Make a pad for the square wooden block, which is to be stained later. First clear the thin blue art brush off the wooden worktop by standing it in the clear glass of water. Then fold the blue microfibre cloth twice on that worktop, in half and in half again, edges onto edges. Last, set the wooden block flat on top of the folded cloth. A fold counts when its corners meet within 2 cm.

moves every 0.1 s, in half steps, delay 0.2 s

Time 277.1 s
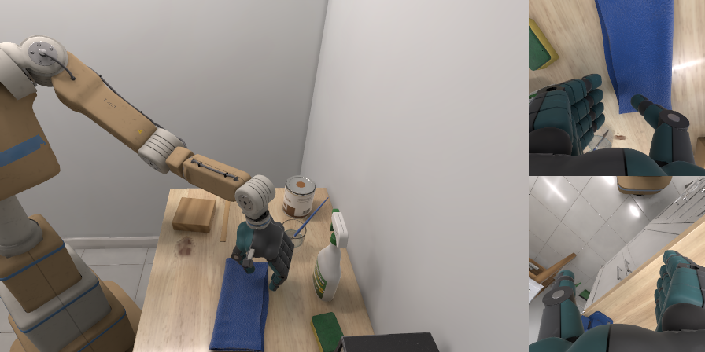C539 R403662263500600500565500576157t500404681i543593684m514593684r486593684l457593684e337621306 L509693388512599494402512514052t500540680i543463684m514463684r486463684l457463684e433631439

L482500522490396516500
L482500522490394516500
L482498519492396518500
L483498517493404517500
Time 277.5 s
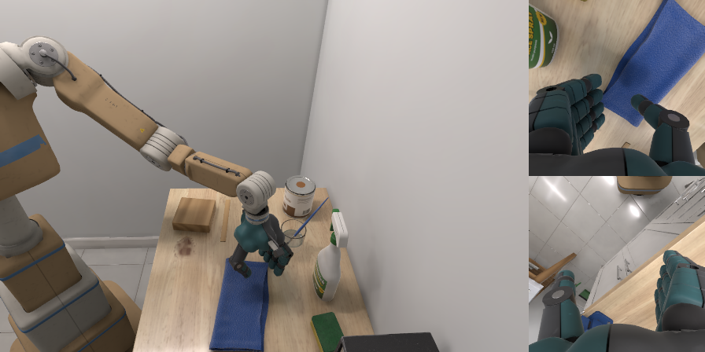C539 R403662263500600500565500576157t500404681i543593684m514593684r486593684l457593684e337621306 L506694393506600493420501440052t500540680i543463684m514463684r486463684l457463684e433632443

L485498516496414514500
L485498513499432511500
L489496509499450508500
L493496504498474504500
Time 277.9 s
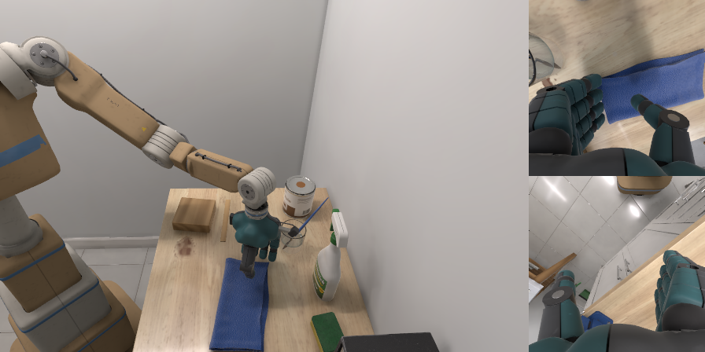C539 R403662263500600500565500576157t500404681i543593684m514593684r486593684l457593684e337621306 L504694396502600491471492405052t500540680i543463684m514463684r486463684l457463684e432633447

L494496502
L496494501500500500500
hold
L498498501
L507514502
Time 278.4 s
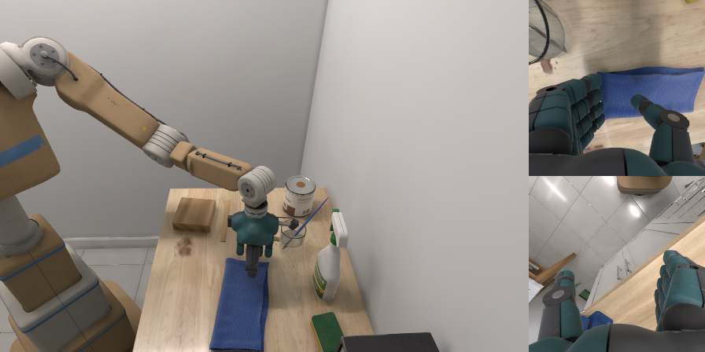C539 R403662263500600500565500576157t500404681i543593684m514593684r486593684l457593684e337621306 L502694397500600490495490401052t500540680i543463684m514463684r486463684l457463684e432634449

L517530501
L513536499
L503534500
L497518500
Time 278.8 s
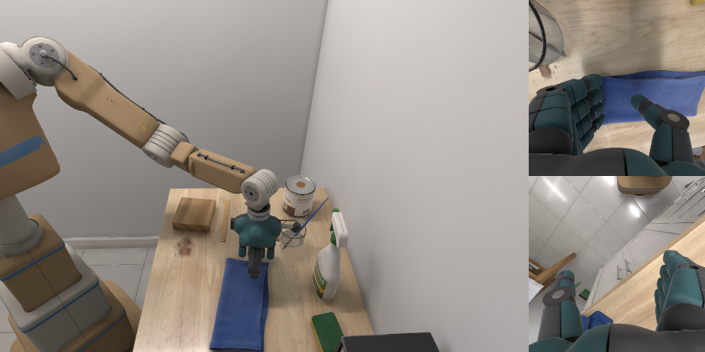C539 R403662263500600500565500576157t500404681i543593684m514593684r486593684l457593684e337621306 L504697397500600491495491401052t500540680i543463684m514463684r486463684l457463684e433632446

L494502502
hold
hold
L496498501
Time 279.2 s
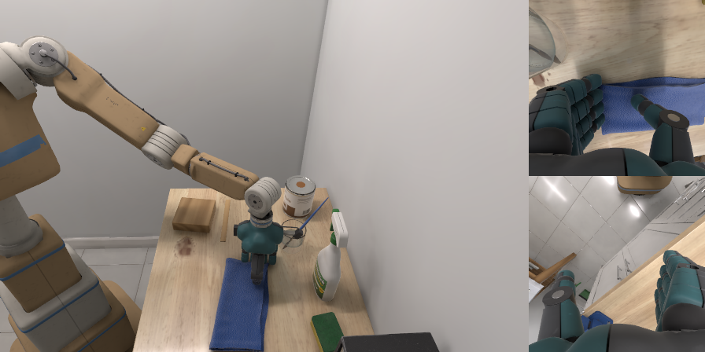C539 R403662263500600500565500576157t500404681i543593684m514593684r486593684l457593684e337621306 L506703397500600491495491401052t500540680i543463684m514463684r486463684l457463684e433632445

L496500501
L496500501m500499500r500499500l500499500
L494500500
L494502500t500497500i500503500m500503500r500503500l500503500
